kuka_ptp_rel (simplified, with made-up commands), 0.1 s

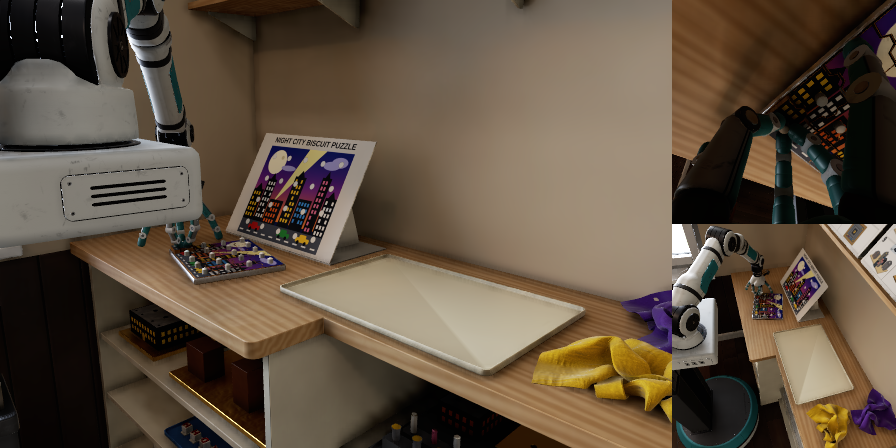R joints -58 63 72 0 45 165, 399 550 35, 0 0 -100, -29 -96 0, 7, tips 0 -11 145, 89 -29 145, 7 9 146, -7 9 146, -90 -29 145. Torso joints 776. Base. Camera -81 -649 371, 60 77 -23, 79 -62 0

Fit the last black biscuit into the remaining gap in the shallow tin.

PTP_REL {A1 0.00, A2 0.19, A3 -0.02, A4 0.00, A5 -0.16, A6 0.00}
GRIP(0.0)
